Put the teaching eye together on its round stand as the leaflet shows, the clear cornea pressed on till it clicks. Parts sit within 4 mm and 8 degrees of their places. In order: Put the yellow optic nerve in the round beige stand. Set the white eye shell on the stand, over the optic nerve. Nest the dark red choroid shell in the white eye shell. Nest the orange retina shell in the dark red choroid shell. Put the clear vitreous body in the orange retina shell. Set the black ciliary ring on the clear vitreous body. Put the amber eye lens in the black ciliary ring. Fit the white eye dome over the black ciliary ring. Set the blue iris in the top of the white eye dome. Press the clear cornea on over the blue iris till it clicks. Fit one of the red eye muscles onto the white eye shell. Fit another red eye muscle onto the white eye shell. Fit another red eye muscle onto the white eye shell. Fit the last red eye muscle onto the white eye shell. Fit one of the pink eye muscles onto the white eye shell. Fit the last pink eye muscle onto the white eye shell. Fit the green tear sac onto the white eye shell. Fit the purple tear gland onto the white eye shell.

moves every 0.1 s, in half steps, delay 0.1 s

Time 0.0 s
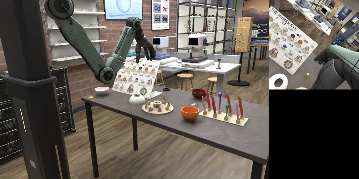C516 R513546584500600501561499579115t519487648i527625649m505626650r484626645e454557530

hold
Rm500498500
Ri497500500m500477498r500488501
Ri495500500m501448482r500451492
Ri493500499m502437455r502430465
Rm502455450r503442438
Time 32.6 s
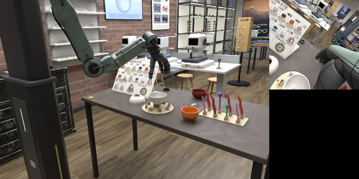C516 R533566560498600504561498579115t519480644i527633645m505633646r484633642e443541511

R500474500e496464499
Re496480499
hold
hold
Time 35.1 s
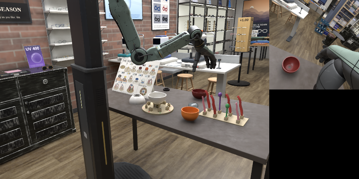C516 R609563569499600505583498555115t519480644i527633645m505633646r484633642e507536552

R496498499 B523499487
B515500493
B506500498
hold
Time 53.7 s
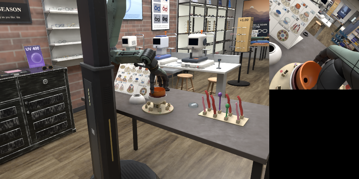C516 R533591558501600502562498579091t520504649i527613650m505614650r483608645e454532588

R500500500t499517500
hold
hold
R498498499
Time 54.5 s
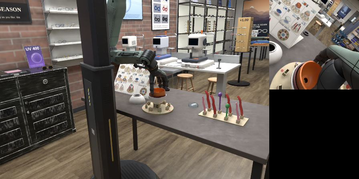C516 R532594558502600502562498579091t519504649i527613650m505614649r483608645e455532589

R500516500
R500508500
hold
hold
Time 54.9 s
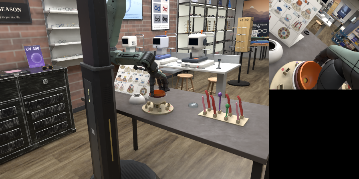C516 R532596558502600502562498579091t519504649i527613650m505614649r483608645e455532588

Rt500509500i500495500m500497500
R499502502t501500500i500499500m500499500
Rt500499500i500501500m500501500r500501500
hold
Rt500500501i500501500m500501500r500502500
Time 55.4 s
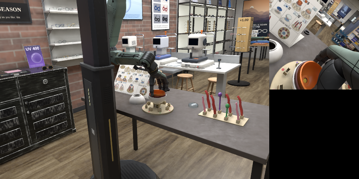C516 R532596558502600502562498579094t519502648i528615650m505615649r483609645e454532589

R498498500t500499500i500501500m500501500r500502500
R500486500t500495500i500505500m500505500r500506500
R500474500t501488499i500505501m500508500r500510500
R500466500t501490500r500510500
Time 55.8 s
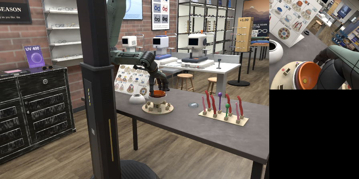C516 R532594558502600502562498579102t519498648i528619650m505619650r483614645e454532589

R500468500i500503500m500503500
R500482500i500501499m500499500
Rt500501500i500500499
hold
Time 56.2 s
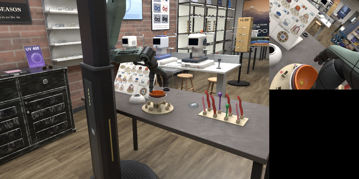C516 R532588558502600502562498579114t520490648i528622650m505623650r483622645e454532589

hold
hold
Ri499501500m500492500r501499500
Rt500499500i496502500m500463492r500479499
Rt500497499i494503499m502439467r501442482
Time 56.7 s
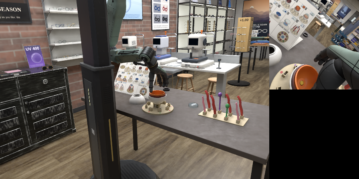C516 R532588558502600502562498579110t520490648i527622649m505616649r484620645e454532589

Ri494502499m503445447r502433453
Ri496501499m505472457r503456439
Rt500499500r502485457
Rm500498492
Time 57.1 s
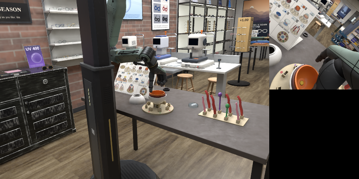C516 R532588558502600502562498579082t520488647i520625648m508553597r486549590e454532589

Rm500500494r500500495
Rm500500495
R511498502500498502500t500502501i500491502
R540492503506492507500t500506501i500487502
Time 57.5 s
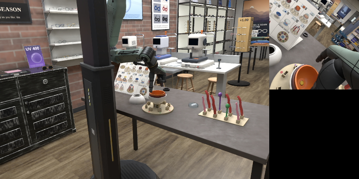C516 R532588558501600502562498579082t520487648i520624648m508553590r486548580e454532588

R562488512509486512500t500509501i500486501
R572492526512482516500t500511501i500489500
R571496539512480516500i500490500
R564498553512478516500t500506499i500490494
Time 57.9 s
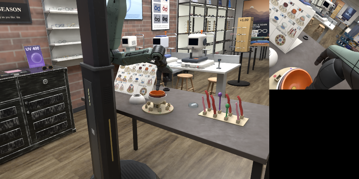C516 R545587563491599508552498585062t520499651i520607650m508553589r486548580e466539569

R558498564509476514500t499505498i500489488
R555498577509474512500t499507499i501491484
R551500587509472512500t500508499i501497492
R544502592507470511500t500509495i501497493
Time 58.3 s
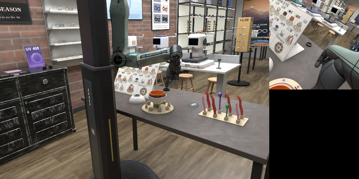C516 R557586578477597510535499594047t519507649i521592635m508553589r486548580e483541560

R535502597506468509500t501510488
R524504601505468505500t502511482
R516504605503470503500t501509493i500497498r500500499
R509504607502470501500t500508503i502491497m500500497r500500497
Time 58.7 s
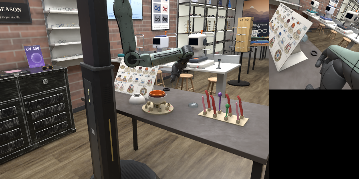C516 R563587597469595506514498599033t521519637i522590631m508553589r486548580e496540560

R502504606504468499500t500499500i500501500m499500500r501500500
R496504606504468499500t501498494m500500501r500500501
R490504605503468497500
R483506605503468495500
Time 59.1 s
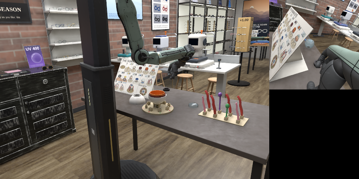C516 R563588623468595497486498599029t522523632i522589630m508553589r487548579e511537569

R477506604505468495500t500500498
R472506601506468492500
R468506600506468492500
R463508597506470490500
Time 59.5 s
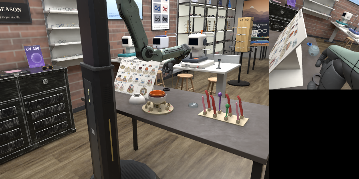C516 R558590645474596491461498592030t522522629i522590630m508553590r486549580e517533581

R459510596508470490500
R453510595510468489500
R450510592510468489500
R447512590510468489500
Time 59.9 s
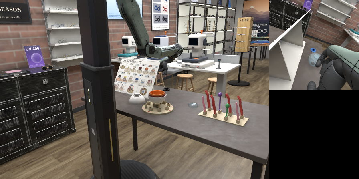C516 R549592667483598490440498580030t522522629i522590630m508553590r486549580e519529594

R444514587512468489500
R443516583514470491500
R443520579516470490500
R450522567514474491500
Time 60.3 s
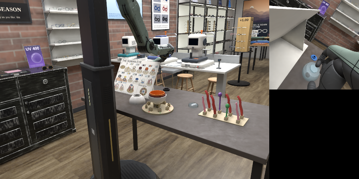C516 R537596686492600495422497562030t522522629i522590630m508553590r486549580e518523607

R463526546511482493500
R479520525509490496500
R492510508
hold
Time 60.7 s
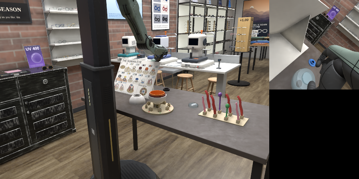C516 R530600695497600501415497552030t522522629i522590630m508553590r486549580e517521612

hold
R502502500
R501516498
R503532495
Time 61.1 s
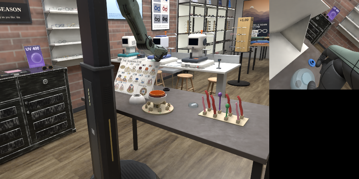C516 R530601695497600502415497552030t522522629i522590630m508553590r486549580e517521612

R503542497
R502542500
R500526500
R498508500
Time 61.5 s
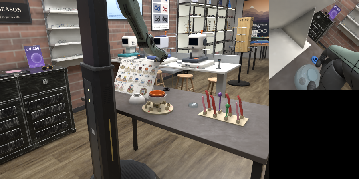C516 R530609694497600502415497552030t522522629i522590630m508553590r486549580e519518615

hold
hold
R500502500t500502500i500498500
R498504500t501505500i501495500
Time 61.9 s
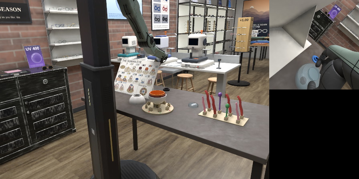C516 R530610694497600502415497552030t522522629i522590630m508553590r486549580e520517615

hold
Ri500495500
Rt500504500i500495500
Ri500495500
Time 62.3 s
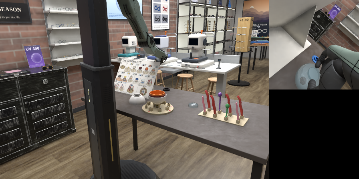C516 R530610694497600502415497552023t522527629i522584630m508553590r486549580e520517616

Rt500503500i501495500
Rt500501499i500498499
Rt500506498i501493497m500500497r500500497
Rt501512496i502488495m500499496r500500496
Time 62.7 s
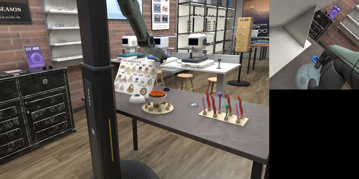C516 R530610694497600502415497552020t522528628i523582630m508553589r486549580e519517616

R500496498t501513496i502487495
R500484498t501514496i502486495m500500496r500500497
R500458500t501515495i502486495m500500496r500500497
R500438500m500500496r500500497
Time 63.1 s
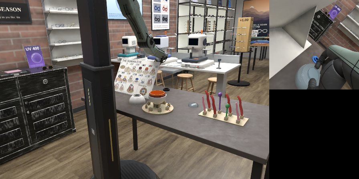C516 R530608694497600502415497552018t522529629i523581630m508552584r486549575e518520613

R500456498i503485494m500500496r500501497
Rt502515494m500500496r500501497
R500500500
Rm500501497r500501497
